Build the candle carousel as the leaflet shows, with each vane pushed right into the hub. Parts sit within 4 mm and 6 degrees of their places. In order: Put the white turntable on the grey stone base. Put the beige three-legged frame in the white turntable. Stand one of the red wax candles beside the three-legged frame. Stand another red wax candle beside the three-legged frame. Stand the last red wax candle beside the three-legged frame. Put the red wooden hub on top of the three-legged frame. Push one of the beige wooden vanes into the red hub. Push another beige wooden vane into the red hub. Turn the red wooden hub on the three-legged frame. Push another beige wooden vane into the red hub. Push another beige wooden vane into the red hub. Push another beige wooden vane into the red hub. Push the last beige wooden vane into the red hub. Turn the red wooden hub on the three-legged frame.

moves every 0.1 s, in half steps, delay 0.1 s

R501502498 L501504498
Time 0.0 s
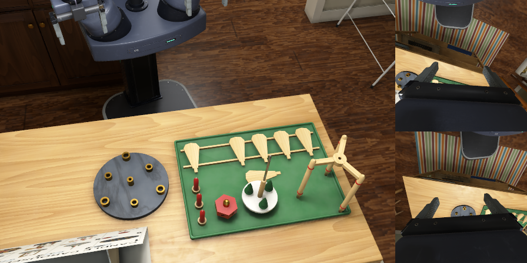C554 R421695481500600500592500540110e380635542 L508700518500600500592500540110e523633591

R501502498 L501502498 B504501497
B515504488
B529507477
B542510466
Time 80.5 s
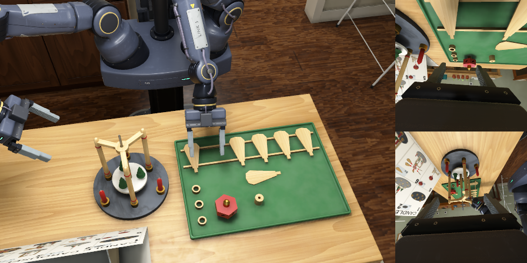C554 R411710403571570502497501600109e361681479 L510746411507571430600500509074e489648501

L536522434500492500500
L525530433
L516534431498498501505
L512540432
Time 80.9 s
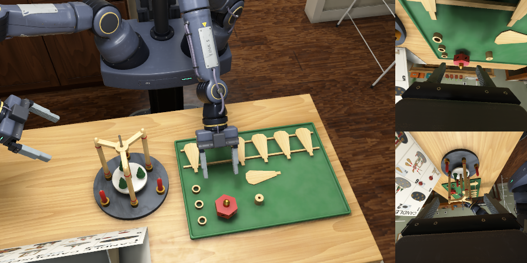C554 R411710403571570502497501600109e360681479 L517751396511571430599500515074e497655487

L510544433
L509544443
L507538459500500500496
L503528474
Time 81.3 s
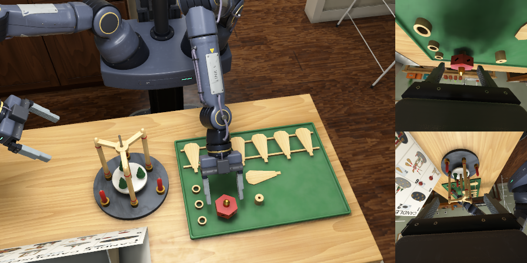C554 R411710403571570502497501600109e360681479 L519760382511571430599500516079e502664476

L502518485
L500510494498502501506
hold
hold
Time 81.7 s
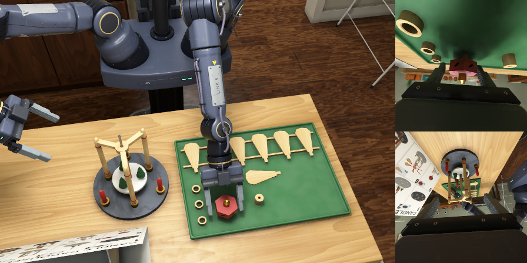C554 R411710403571570502497501600109e360681479 L519763379511570430599500515075e503667474

hold
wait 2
L503502503500498500493
L505502503500498500488
L505502503
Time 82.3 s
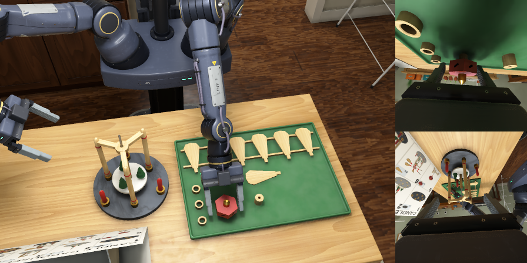C554 R411710403571570502497501600109e360681479 L520763379512571430599500516075e502667474

L505502503
hold
hold
hold
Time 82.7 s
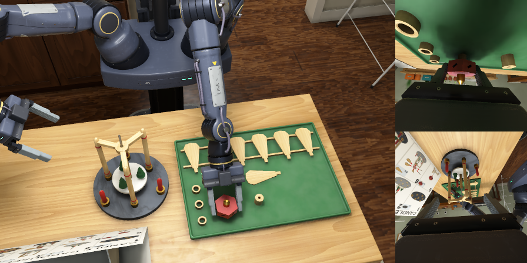C554 R411710403571570502497501600109e360681479 L520763379512570430599500516063e503667474

hold
hold
L503500503500500500481
hold
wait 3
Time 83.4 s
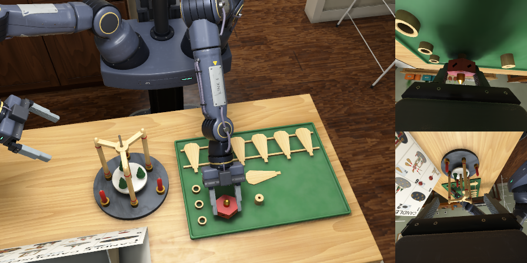C554 R411710403571570502497501600109e360681479 L520763379512571430599499516056e503667474

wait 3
L501492502
L501478502
L501460502
L502448506
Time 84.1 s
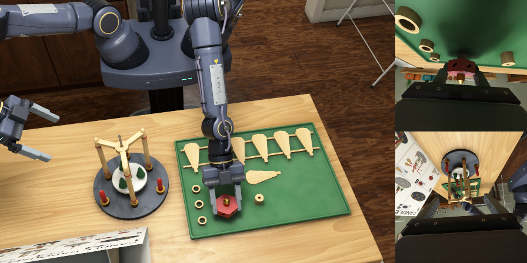C554 R411710403571570502497501600109e360681479 L520760379512571430599499516056e507663476

L495436512501502502500e564450528
L486426516500506500500
L479420520500510500500
L473426522500512500500
